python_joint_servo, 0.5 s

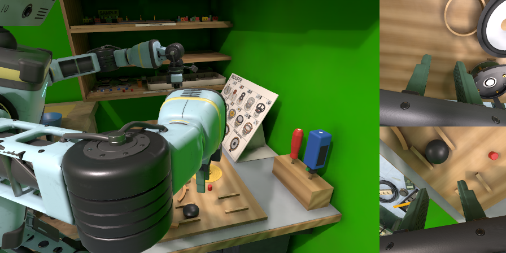R joints 114 57 -97 108 -90 85 -86, 471 -293 128, 1 0 -100, 67 74 1, 42. L joints 114 26 -87 64 -89 95 16, 621 203 192, 1 0 -100, -38 -93 0, 34. Torso joints 455. Base. Camera 237 -705 505, 40 82 -42, 89 -45 -3
right.servo_j([1.989, 0.992, -1.690, 1.891, -1.569, 1.484, -1.504])
right.gripper.move(0.042)
left.servo_j([1.991, 0.446, -1.523, 1.108, -1.558, 1.654, 0.278])
left.gripper.move(0.034)
torso.move(0.455)
base.move(0.000, 0.000, 0.000)

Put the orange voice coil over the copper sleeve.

right.servo_j([1.930, 1.019, -1.712, 2.271, -1.666, 1.456, -1.019])
